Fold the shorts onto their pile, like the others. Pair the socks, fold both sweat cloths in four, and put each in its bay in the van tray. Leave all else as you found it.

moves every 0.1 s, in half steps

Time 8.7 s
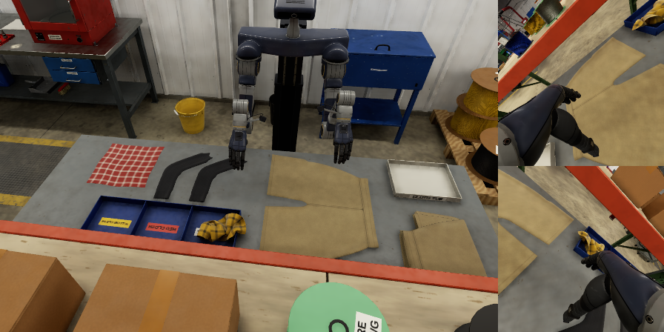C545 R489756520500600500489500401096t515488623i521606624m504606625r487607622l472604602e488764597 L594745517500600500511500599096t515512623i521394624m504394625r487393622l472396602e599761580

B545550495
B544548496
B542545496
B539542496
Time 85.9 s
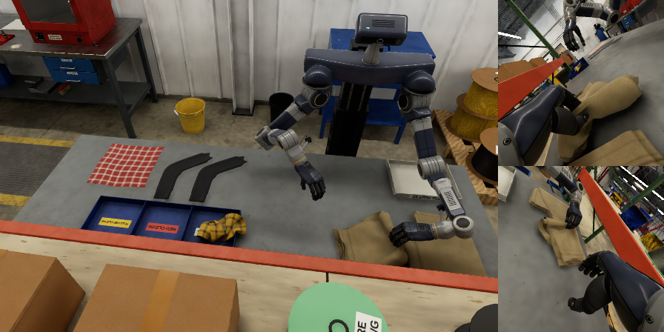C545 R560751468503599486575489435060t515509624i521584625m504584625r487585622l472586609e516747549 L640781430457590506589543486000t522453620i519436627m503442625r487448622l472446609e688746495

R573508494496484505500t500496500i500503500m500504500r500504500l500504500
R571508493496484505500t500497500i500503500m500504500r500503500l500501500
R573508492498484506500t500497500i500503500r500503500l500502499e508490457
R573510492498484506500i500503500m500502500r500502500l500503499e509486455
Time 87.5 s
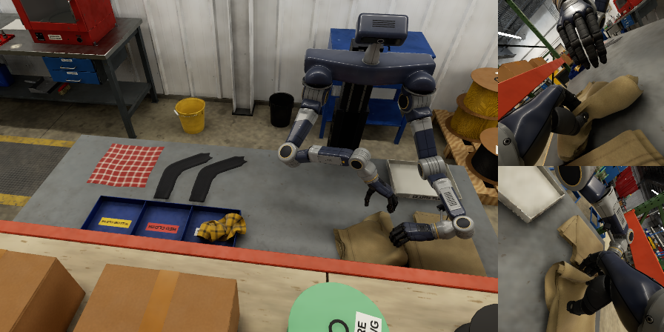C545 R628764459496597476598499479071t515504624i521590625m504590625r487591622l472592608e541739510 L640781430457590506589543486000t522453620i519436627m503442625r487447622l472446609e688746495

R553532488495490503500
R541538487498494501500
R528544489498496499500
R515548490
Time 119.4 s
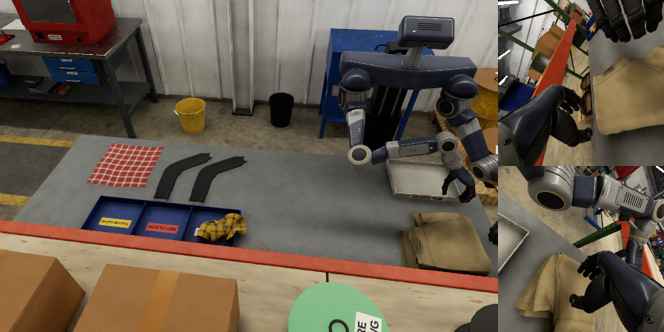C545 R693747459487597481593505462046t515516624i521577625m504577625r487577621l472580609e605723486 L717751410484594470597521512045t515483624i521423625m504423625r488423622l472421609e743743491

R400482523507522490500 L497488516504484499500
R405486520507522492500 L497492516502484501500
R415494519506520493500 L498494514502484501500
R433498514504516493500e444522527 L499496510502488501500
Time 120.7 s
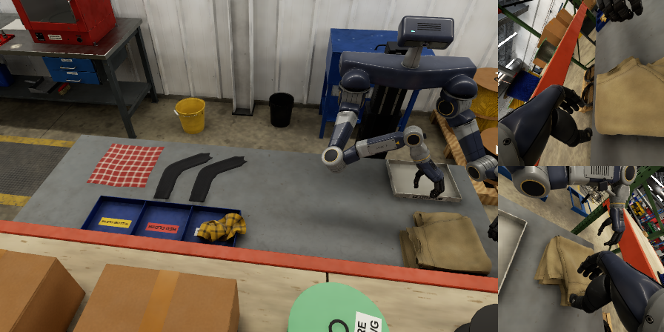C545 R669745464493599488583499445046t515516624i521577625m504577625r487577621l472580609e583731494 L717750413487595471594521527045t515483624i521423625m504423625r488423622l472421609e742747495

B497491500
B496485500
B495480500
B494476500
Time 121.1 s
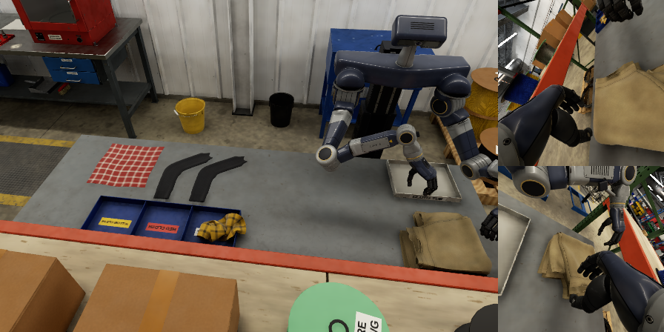C545 R662744467493599488583499445046t515516624i521577625m504577625r487577621l472580609e577731497 L710749416487595471594521527045t515483624i521423625m504423625r488423622l472421609e736747497

B493472500
B491468499
B490463499
B489459500
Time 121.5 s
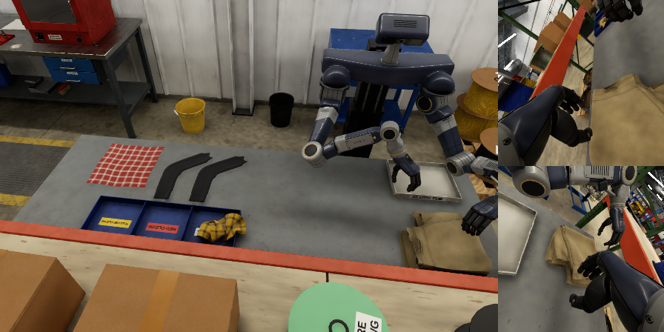C545 R647745473493599488583499445046t515516624i521577625m504577625r487577621l472580609e563731502 L695750422487595471594521527045t515483624i521423625m504423625r488423622l472421609e722747503

B488455500
B487451499
B487448499
B486445500
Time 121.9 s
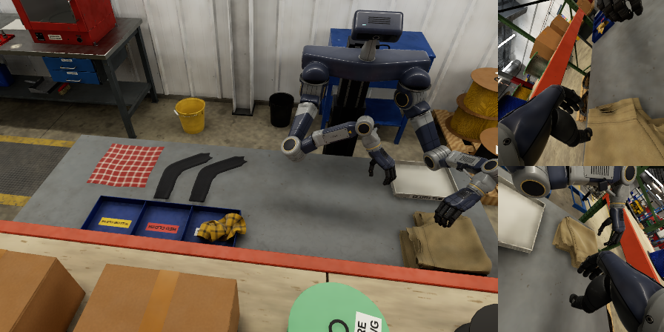C545 R625744482493599488583499445046t515516624i521577625m504577625r487577621l472580609e543731511 L673750431487595471594521526045t515483624i521423625m504423625r488423622l472421609e702747511

B485442500
B484440499
B483437499
B482435499
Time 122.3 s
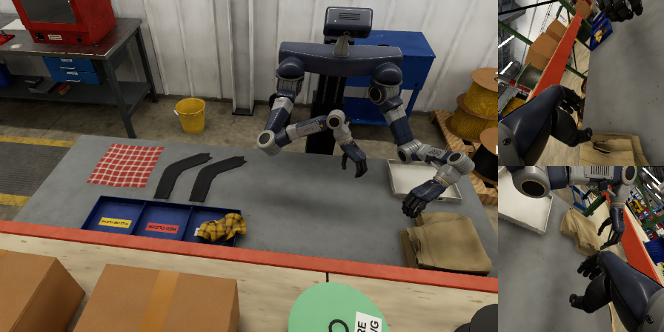C545 R599745493493599488583499445046t515516624i521577625m504577625r487577621l472580609e517731522 L647750442487595471594521526045t515483624i521423625m504423625r488423622l472421609e676747522

B482433499
B482432499
B482431500
B482430499
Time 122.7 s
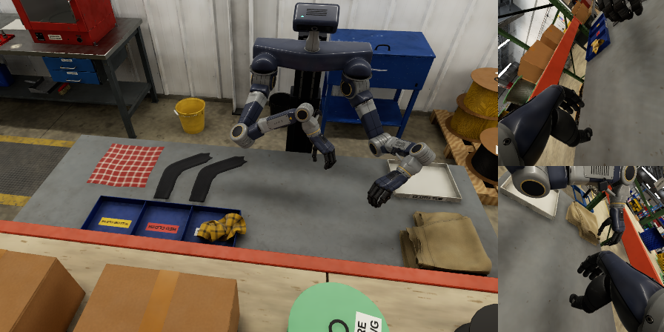C545 R570745506493599488583499444046t515516624i521577625m504577625r487577621l472580609e488731535 L617750455487595471594521526045t515483624i521423625m504423625r488423622l472421609e647747535

B482430499
B481430499
B481430499
B482431499
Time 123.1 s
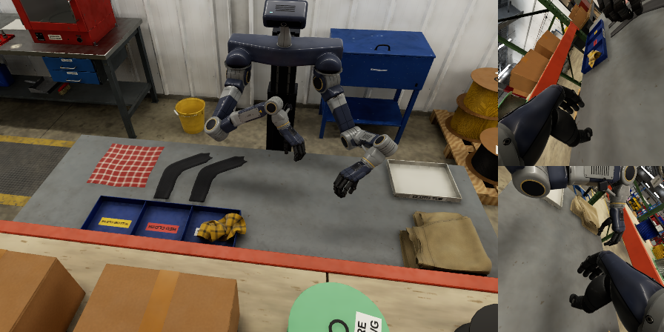C545 R539744519493599488583499444046t515516624i521577625m504577625r487577621l472580609e458731548 L587749467487595471594521526045t515483624i521423625m504423625r488423622l472421609e617747547

B482432500
B482433500
B483434499
B483436499
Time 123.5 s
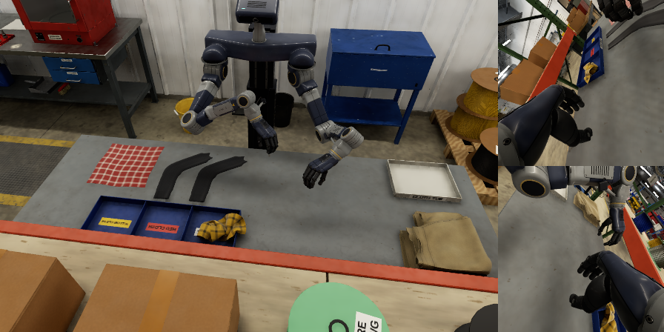C545 R511744531493599488583499444046t515516624i521577625m504577625r487577621l472580609e429731560 L558749479487595471594521526045t515483624i521423625m504423625r488423622l472421609e588747559

B484439499
B485442499
B485444500
B486447500
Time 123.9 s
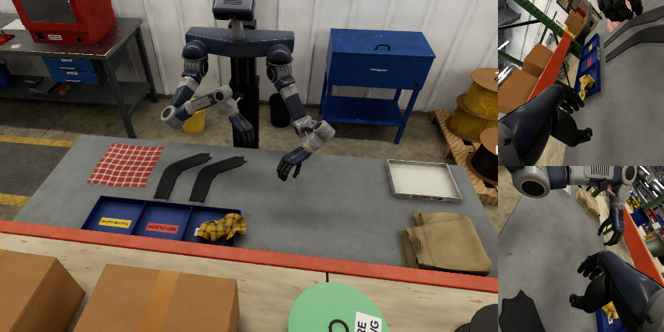C545 R489745540493599488583499444046t515516624i521577625m504577625r487577621l472580609e404731572 L536750489487595471594521526045t515483624i521423625m504423625r488423622l472421609e563747570

B487451499
B488455499
B489458500
B490462500
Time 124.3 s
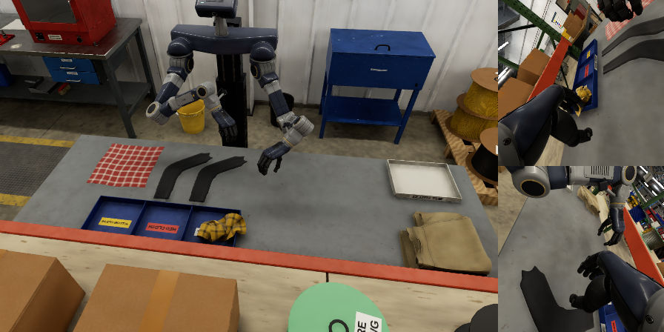C545 R467744550493599488583499444046t515516624i521577625m504577625r487577621l472580609e384731580 L514749498487595471595521525045t515483624i521423625m504423625r488423622l472421609e543747579

B491466500
B492471499
B494475499
B495480500
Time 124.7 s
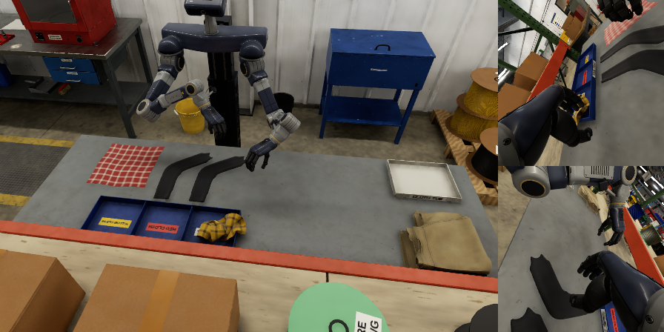C545 R455744555493599488583499444046t515516624i521577625m504577625r487577621l472580609e371731586 L502749503487595471595521525045t515483624i521423625m504423625r488423622l472421609e530747584

R502500501 B496485500
B497490500
B498494500
hold
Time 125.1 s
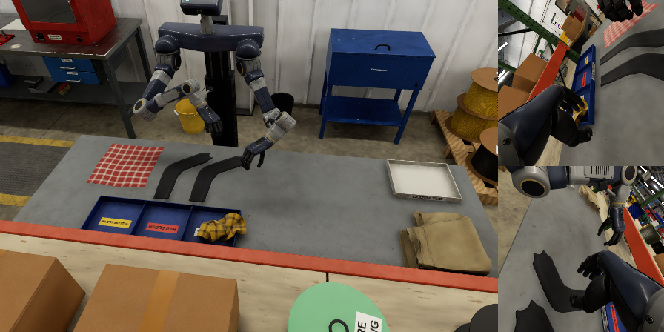C545 R451745557493599488583499444046t515516624i521577625m504577625r487577621l472580609e366731588 L498749505487595471595521525045t515483624i521423625m504423625r488423622l472421609e525747586

hold
hold
hold
hold
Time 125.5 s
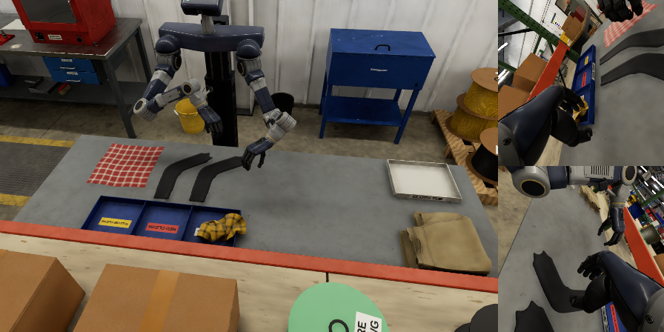C545 R451745557493599488583499444046t515516624i521577625m504577625r487577621l472580609e366731588 L499750505487595471595521525045t515483624i521423625m504423625r488423622l472421609e525747586

R480504490501506498500r500499500l500499500 L492500512502498499500l500501500
R463510477501514498500t500505500i500497500m500499500r500498500l500498500 L489504522t501496500i500502500m500501500r500502500l500502500
R448514464502522499500t500502500i500498500m500498500 L485506529505496497500t500498500m500502500
R438518457503526497500t501507500i500496500r500498500l500497500 L479508536507496498500t501493500i500504500r500503500l500502500
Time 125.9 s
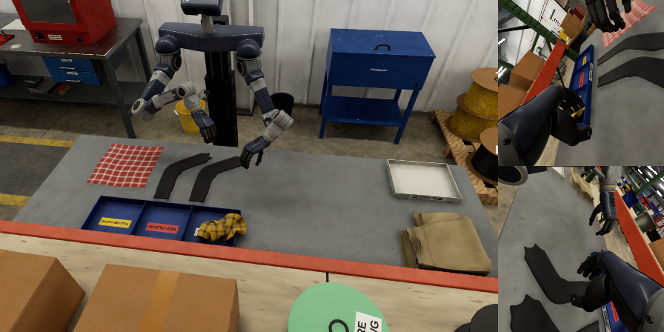C545 R443747550493599491575499434041t515519624i521575625m504576625r487576621l472578609e362734591 L496751510489596474594518528041t515481624i521425625m504424625r488424622l472422609e524749589

R434518454503528497500t500501500i500498500m500497500 L474510538507496498500t500499500i500502500m500503500
R436518454502528499500t500505500i500497500m500499500r500498500l500498500 L472510540507494498500t500495500i500503500r500502500l500502500
R439518457502526499500t500499500i500499500m500498500 L471512542509496498500t499501500i500501500m500502500
R441518460503524497500t500504500i500497500r500498500l500498500e478506519 L469514543509496498500t500496500i500503500r500502500l500502500
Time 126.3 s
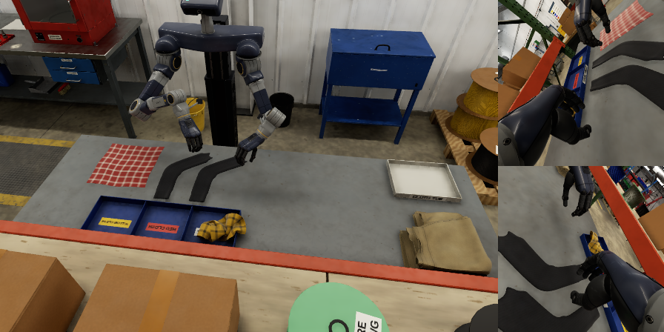C545 R429752540493600495559500420036t515522624i521572625m504574625r487574621l472576609e357737597 L490754519491597480593515532035t515478624i521427625m504427625r488427622l472424609e522754593

R445520461503524497500t500499500i500499500m500498500 L467514542507496498500t500501500i500499500
R449520462501524498500t500503500i500498500m500499500 L465514542507496498500t500496500i500502500m500501500
R452522463501524498500t500499500i500501500m500499500 L465516542507496498500t500501500i500501500
R454522466501522498500 L463516541507498498500t500501500i500501500m500501500
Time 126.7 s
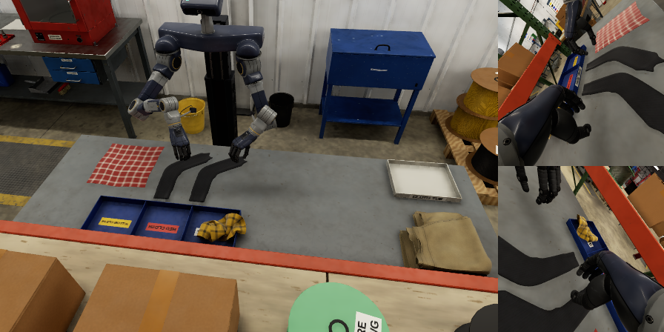C545 R418757531495600498544500410033t515524624i521571625m504572625r487573621l472574609e354739600 L483758528493599484592512536032t515476624i521429625m504428625r488428622l472425609e518759599

R458522467501520498500i500501500 L463516541505498497500
R461520468501520498500 L461516543505496497500
R463520470500522500500 L458514544507496498500
R466520473499522498500 L453514547507498498500
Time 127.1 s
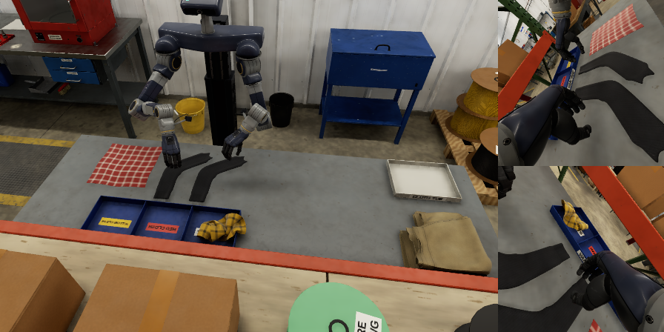C545 R409762524496600499529500404034t515523624i521572625m504572625r487573621l472574609e354740602 L474761537496599489592508539034t515477624i521429625m504428625r488428622l472425609e513764604

R468520474499522498500e498500501 L446516549507498498500
R468518474501522498500 L442516550507496498500
R470516475501520498500 L439518551507496498500
R471516477499520498500 L437518552507498498500
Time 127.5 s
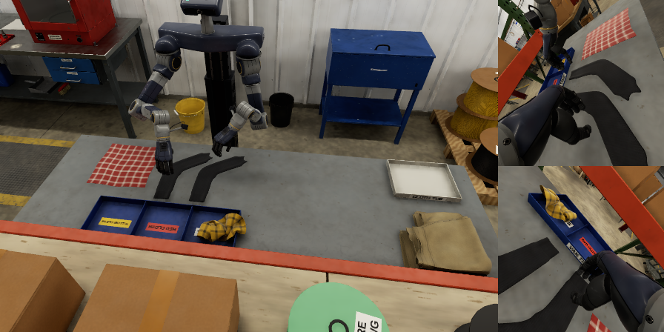C545 R403766519497600500514501401034t515523624i521572625m504572625r487573621l472574609e354741602 L462765547497600493591505542034t515477624i521429625m504428625r488428622l472425609e508767610

R473520478499520498500 L437520551507498498500
R475522480501518498500 L440522549505498497500
R476524481500516500500 L440524547505498497500
R477526479498514499500 L443526544504498499500
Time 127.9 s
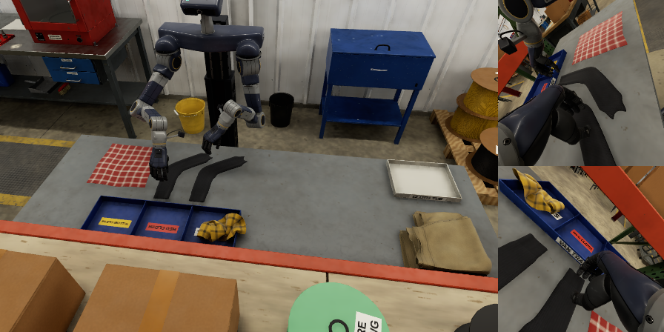C545 R397771513499600501500501400034t515523624i521572625m504572625r487573621l472574609e355742602 L448770558500600498590501543034t515477624i521429625m504428625r488428622l472425609e503770616

R479528479498510499500 L447528539504498499500
R479532479500508500500 L449532531
R481536480500506500500 L455538525
R483540480 L462540522
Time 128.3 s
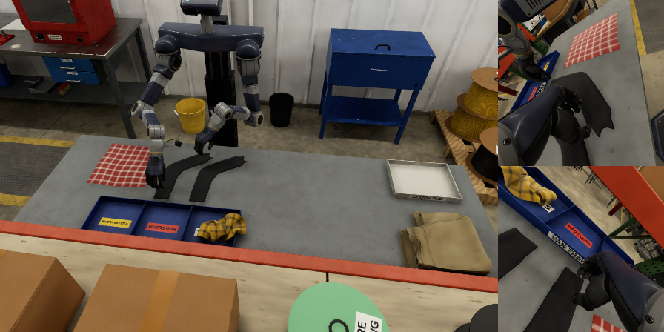C545 R392779508500600501494501400034t515523624i521572625m504572625r487573621l472574609e357743602 L436779565500600500590500544034t515478624i521429625m504428625r488428622l472425609e501771622

R487544482 L470546518
R492546485 L479550515
R494538492e504502501 L486542511
R495526496 L491530508
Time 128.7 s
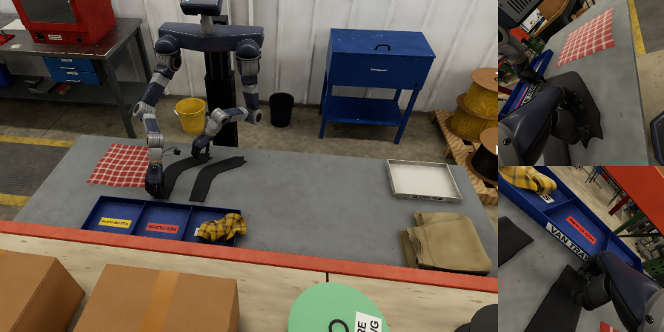C545 R390789505500600501494501400034t515523624i521572625m504572625r487573621l472574609e358744602 L431789568500600500590500544034t515478624i521429625m504428625r488428622l472425609e499772630

R496512499 L496516505
hold
R501498502
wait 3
R503498503 L502498501
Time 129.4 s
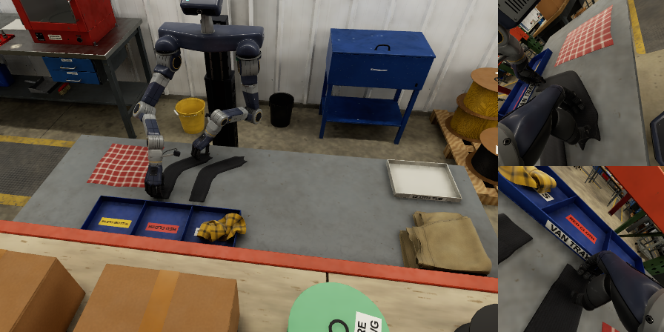C545 R389790504499600500493500400034t515523624i521572625m504572625r487573621l472574609e358744602 L431790568500600500590500544034t515478624i521429625m504428625r488428622l472425609e499772632

R504498501 L504500499
R504498501
hold
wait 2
R501500502 L499500502
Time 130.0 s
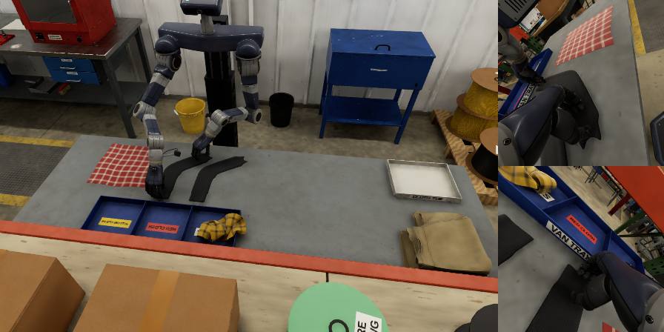C545 R390790504499600500493500400034t515523624i521572625m504572625r487573621l472574609e359744602 L432790568500600500590500544034t515478624i521429625m504428625r488428622l472425609e499772632

R501504502 L499504502
R501508502 L501508502
R499510502 L501510502
R499508502 L501510502
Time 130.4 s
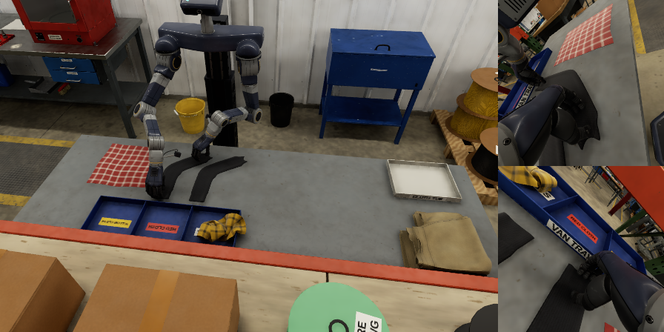C545 R390791504500600500494500400034t515523624i521571625m504572625r487573621l472574609e359745602 L431791568500600500590500544034t515478624i521429625m504428625r488428622l472425609e499772633

R501508502
hold
hold
R501508504t500504499i500498499r500494500l500495500 L500506500502500499500t500496500i500501500m500501500r500505500l500506500
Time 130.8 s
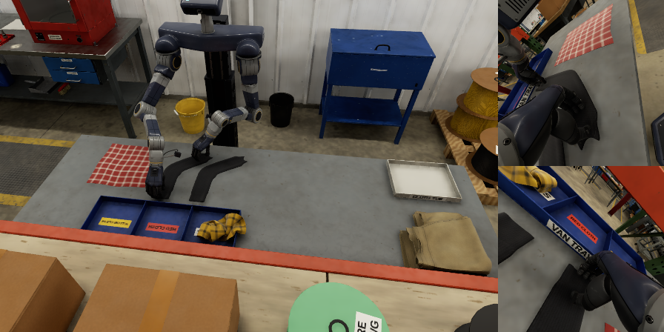C545 R390791504500600500494500400034t515522624i521571625m504572625r487573621l472574609e359745602 L431791568500600499590501544034t515477624i521429625m504428625r488428622l472425609e499772633

R500508506t501516496i500492498m500496499 L498506499t501484496i500508498m500504499
R501506511t503529491i499485496m500493498 Lt503471491i500515497m500508498r500505500
R500506513t504537484i499480494m500490497l500498500 L498504501t505462483i499521494m500511497r500503500l501503500
R501504511t504528487i499484495m500490498r500497500l500497500 L496502501t504472486i499517494m500510497r500504500l501503500
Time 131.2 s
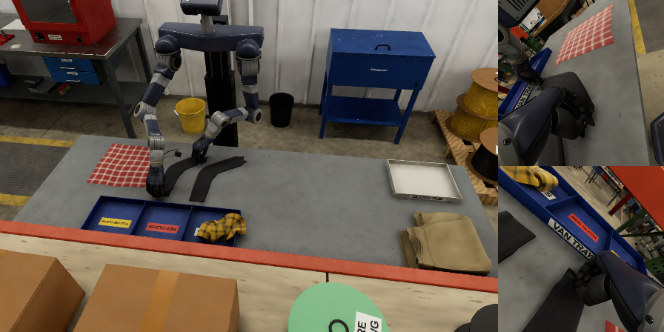C545 R390792506500600500494500400000t517546617i520560622m504564622r487567621l472569609e359746603 L431792568500600500590500544000t517453617i521440623m504437623r488434622l472432609e499772632

R501502511t502518491i500486496m500492499r500496501l500495500 L496502501t502482491i499514495m500508498r500505500l500505500
R501504511t502514493i500484495m501494499r500495500l500494500 L496504499t503483491i500517494m500506499r500505500l500505500
R500506513t503515492i499481493m501494499r500494500l500494500 L496504499t503482491i500518494m500506499r500505500l500505500
R501506511t503516491i499482493m500493499r500494500l500495500 L496504499t503481490i500520493m500506499r500504500l500504500
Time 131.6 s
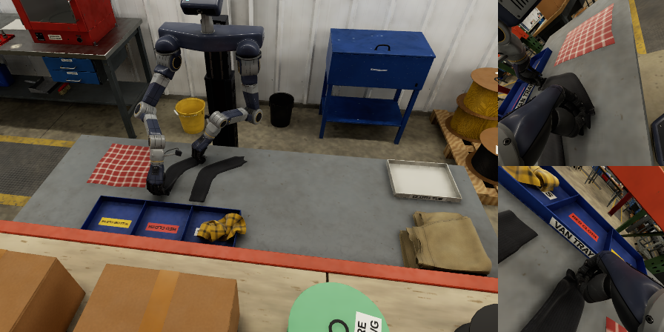C545 R390792507500600500494499400000t516552616i521557623m504558622r487561621l472563609e358747605 L430792567500600500590500544000t517450617i521440624m504442622r488440622l472437609e499772630

R499506510t504517490l500496500 L496506501t502480489m501507498r500504500l500504500
R499506512t504518490i499484494m500493498r500496500l500496500 L496506501t502479488i498521492m501507498r500504500l500504500
R500504513t504518490i497484494m501494498r500497500 L495506503t501478487i496521491m501508497l500504500
R500506508t505518489i498483493r500497500l500497500 L495504503i496521491r500503500
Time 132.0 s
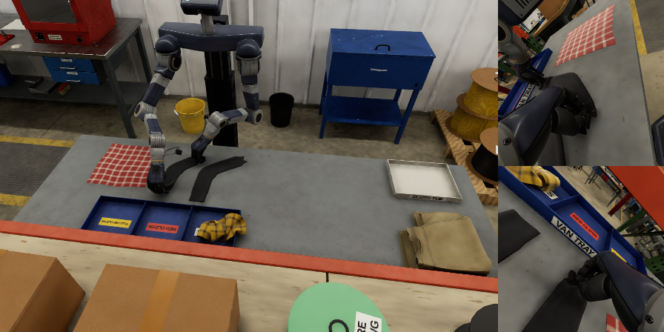C545 R391792509500600500494500400000t514554617i519556624m504555623r487556622l472558609e358748606 L429791567500600500590500544000t518449618i522441625m505445623r488444622l472442609e499772629

R498508506t506520488i501480491m501493497r500497500l500497500 Lt502477486i497523490m500508497l500503500
L500506500r500502500
Lt502477486r500502500
Lt503476485i496521491m500507497r500502500l500502500
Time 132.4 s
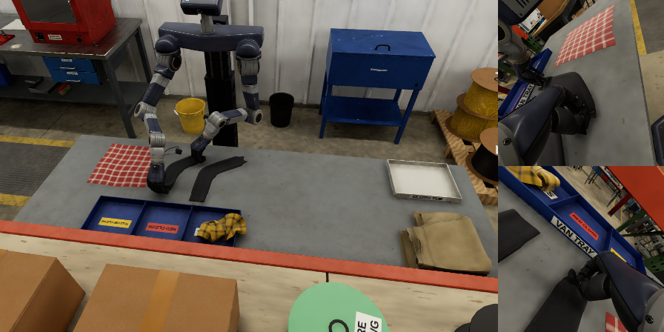C545 R390792509500600499494499400000t514554617i518557624m504554623r487553622l472555609e358748606 L428792567500600500590500544000t518449619i524444625m504447623r488447622l472445609e499772629

Lr500502500
Li497522490
Lt505475484i500523489m501507497r500502500l500501500
hold
Li499524489
Ri501478491 Lm501508497
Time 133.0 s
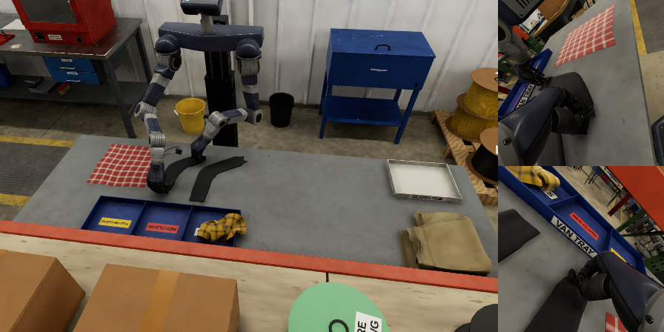C545 R390792509500600499494499400000t514554617i518557624m504554623r487553622l472555609e358748606 L429791567500600500590500544000t516448619i521443625m504448623r488450622l472447610e499772629

R501508502 L502506501
R503502503m500493497 L503500503t504474483l501501500
R505494506t505521487m500492497r500499500l500499500 L505492504m500508496
R507482506 L507480504
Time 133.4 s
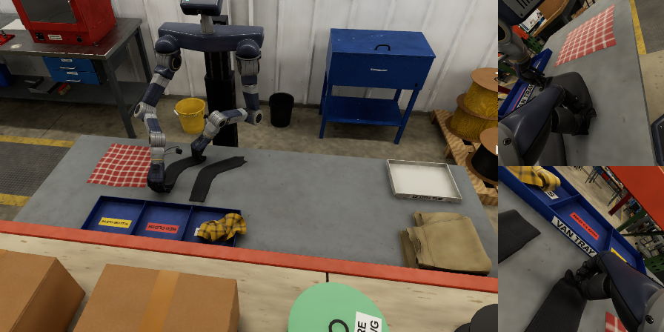C545 R391791510500600500494500400000t515555617i523553624m503553623r487553622l472554609e358748606 L429790567500600500590500544000t516449619i521444626m504448623r488450622l473448610e499772628

R501498502t500486507i498501501m501502502r500497500l501498500 L501498502
Rt500489507i498498501m501498502r500495500l501495500 Lr500501500
hold
Ri499494499m500496500
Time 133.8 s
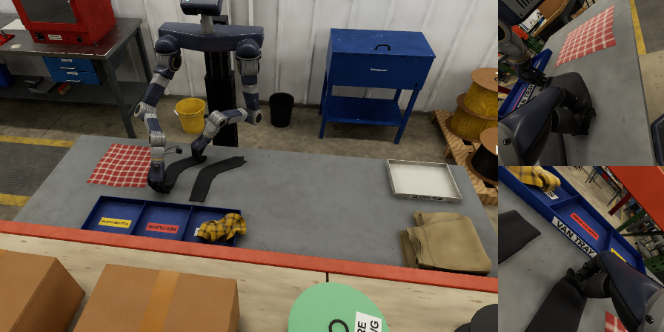C545 R391791510500600500494500400000t514550622i522556626m504552626r487548622l473550609e358748606 L429790567500600500590500544000t516449619i521444626m504449623r488451622l473448610e499772628

Rt501496503i499492498m500495500
Ri499492498m500495499
Rt501497502i499492498m500495499
Rt502507497i498489496m501494497
